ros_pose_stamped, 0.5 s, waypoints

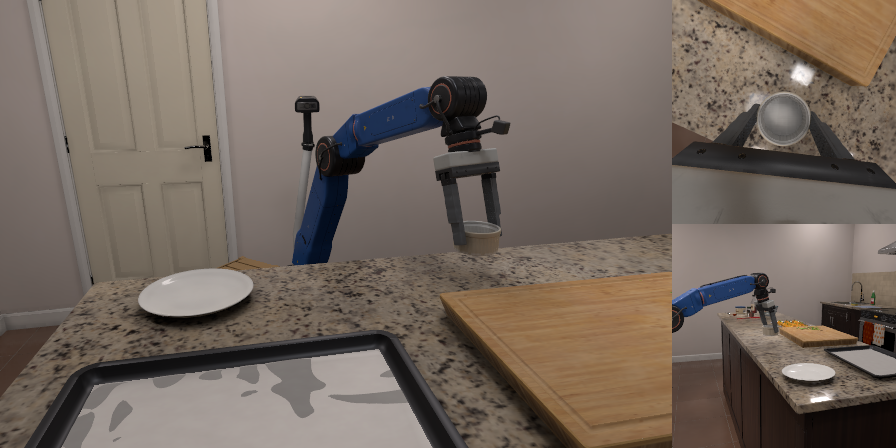R 998 -441 88, 27 -13 -95, -45 -89 0, 89. Camera 1208 -1267 348, -53 80 -28, 83 55 -1
pose: {position: {x: 0.9981, y: -0.4409, z: 0.0878}, orientation: {x: 0.962, y: -0.229, z: 0.146, w: 0.034}}
gripper: {position: 0.0887}

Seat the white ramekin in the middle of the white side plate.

pose: {position: {x: 0.8471, y: -0.5843, z: 0.0905}, orientation: {x: 0.915, y: -0.374, z: 0.138, w: 0.062}}
gripper: {position: 0.0728}
